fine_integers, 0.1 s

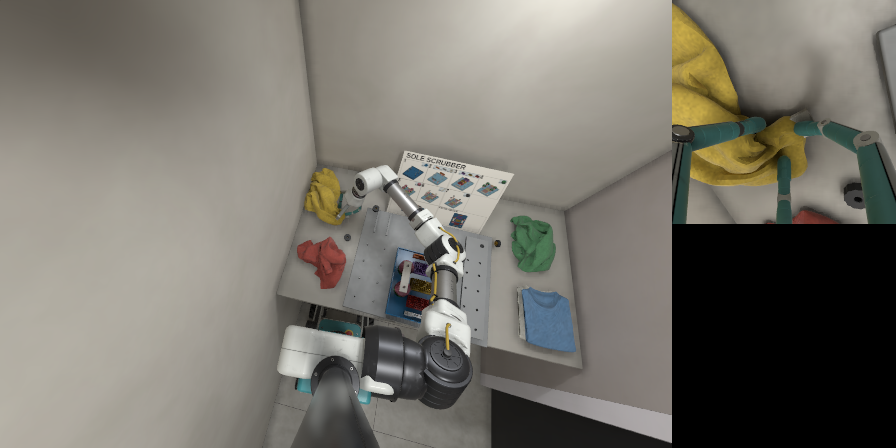R 582 67 808, -1 29 -96, -84 -52 -15, 38, tips 0 -29 200, 16 10 202, -25 15 200. Base. Camera 49 4 1901, 40 7 -92, 16 -99 0
58227,6690,80751,-25262,13803,2212,3822,0,-2907,19954,1558,987,20151,-2501,1471,19965,0,0,0

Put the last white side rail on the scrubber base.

58202,6774,80612,-25249,13789,2240,4386,0,-2922,19957,2471,1340,19833,-2551,1452,19960,0,-5,3
